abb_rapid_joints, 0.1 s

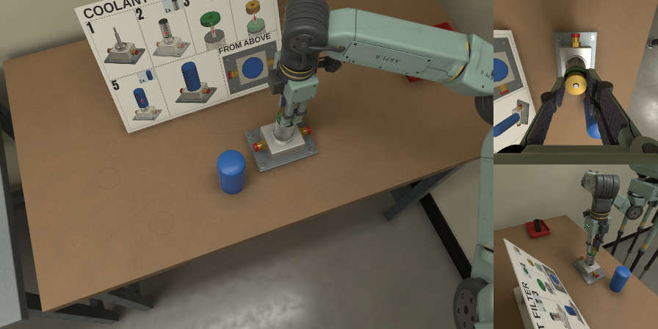R joints 17 118 -82 86 -63 99 154, 670 272 158, 0 0 -100, -99 -17 0, 30. Torso joints 604. Base. Camera 260 433 883, 38 -7 -92, -16 -99 1
MoveAbsJ [16.9,117.5,-82.1,86.3,-62.7,98.6,153.9], vmax, fine, tool0;
g_MoveTo 29.9;
Set_torso [604.4];
Set_base [0.0,0.0,0.0];

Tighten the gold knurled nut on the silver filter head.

MoveAbsJ [17.0,117.5,-82.1,86.5,-62.7,98.5,154.1], vmax, fine, tool0;
g_MoveTo 0.8;
Set_base [0.1,0.0,0.0];
